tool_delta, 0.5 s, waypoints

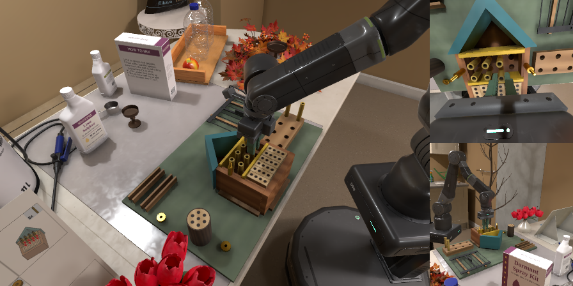R 93 532 484, 0 100 0, 57 0 82, 14. Camera 671, -2 73 69, 100 2 0

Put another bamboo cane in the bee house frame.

R500500510500500500515
